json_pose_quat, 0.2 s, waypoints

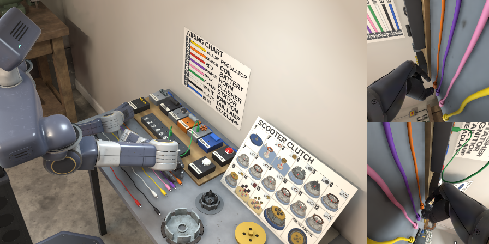R 486 -214 22, 0 -84 -54, 100 -3 4, 7, tips 15 31 124, 16 63 125, 6 44 74, -10 40 66, -21 39 59. L 478 243 24, 3 84 -54, -100 1 -4, 7, tips 15 -31 125, 16 -63 125, 6 -43 74, -10 -40 66, -22 -40 59. Base. Camera -101 -1022 1114, 46 62 -63, 82 -57 4
{"right": {"position": [0.486, -0.214, 0.022], "rotation": [0.345, 0.638, 0.604, -0.330], "gripper": 0.007, "thumb": [0.015, 0.031, 0.124], "index": [0.016, 0.063, 0.125], "middle": [0.006, 0.044, 0.074], "ring": [-0.010, 0.040, 0.066], "little": [-0.021, 0.039, 0.059]}, "left": {"position": [0.478, 0.243, 0.024], "rotation": [0.352, -0.625, 0.618, 0.322], "gripper": 0.007, "thumb": [0.015, -0.031, 0.125], "index": [0.016, -0.063, 0.125], "middle": [0.006, -0.043, 0.074], "ring": [-0.010, -0.040, 0.066], "little": [-0.022, -0.040, 0.059]}, "base": [0.000, 0.000, 0.000]}

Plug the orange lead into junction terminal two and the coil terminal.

{"right": {"position": [0.486, -0.214, 0.011], "rotation": [0.346, 0.640, 0.601, -0.330], "index": [0.016, 0.063, 0.126]}, "left": {"position": [0.479, 0.243, 0.018], "rotation": [0.356, -0.625, 0.616, 0.322], "thumb": [0.015, -0.031, 0.124], "index": [0.015, -0.062, 0.126]}}
